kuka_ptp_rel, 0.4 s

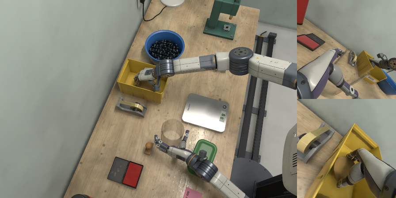R joints 63 25 -70 46 -130 45 -153, 760 -251 36, 0 0 -100, 100 0 0, 92, tips 15 -7 124, 21 100 126, 4 100 126, -12 97 122, -28 98 106. L joints -2 2 -22 104 6 -24 76, 553 -12 108, 45 -85 -26, -88 -47 0, 96, tips 15 26 115, 21 -120 115, 4 -120 117, -12 -121 113, -28 -117 92. Torso joints 758. Camera 519 349 1185, 16 -41 -90, -95 -32 -2

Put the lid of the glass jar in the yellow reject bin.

R: PTP_REL {A1 -0.22, A2 -0.53, A3 -0.07, A4 -1.06, A5 0.11, A6 -0.67, A7 -0.37}
R: GRIP(77.0)
L: PTP_REL {A1 0.05, A2 0.00, A3 0.00, A4 -0.08, A5 0.03, A6 0.01, A7 0.01}
L: GRIP(95.7)
